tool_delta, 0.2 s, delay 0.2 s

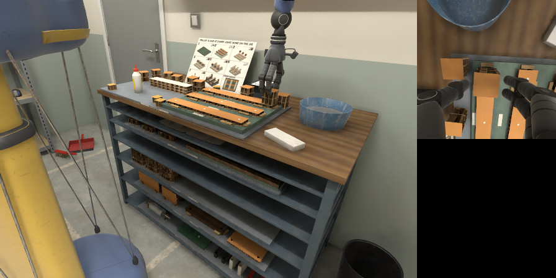R 275 270 1004, -1 100 0, -64 0 -77, 69, tips 0 -47 176, 15 45 178, -15 45 178. Base. Camera 1267, 0 46 89, 100 -1 0

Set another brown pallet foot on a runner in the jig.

R456478465499500501501t500499500i500500500m500500500 B500500501
